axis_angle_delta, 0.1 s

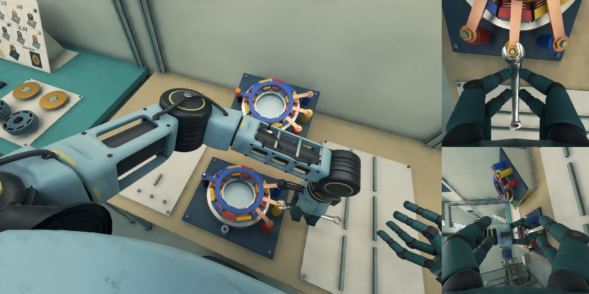R 365 -288 1065, 53 80 -26, -14 -22 -97, 69, tips 19 -43 131, 19 43 131, -19 42 131, -19 -42 131. L 360 -114 962, 0 1 -100, 100 7 0, 9, tips 19 12 131, 19 -13 131, -19 -12 131, -19 12 131. Base. Camera 119 24 1529, 51 21 -83, 38 -93 0

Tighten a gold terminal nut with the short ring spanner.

right position: 0.0 0.0 0.0; gripper: 6.9; thumb: 0.0 0.0 0.0; ring: 0.0 0.0 0.0
left position: -0.7 -0.1 0.0; rotation: -0.05 -0.02 -1.00 8.0; gripper: 0.0; thumb: 0.0 -1.3 -0.5; index: 0.0 2.4 -1.2; middle: 0.0 2.2 -1.2; ring: 0.0 -2.3 -1.3
base: 0.0 0.0 0.0
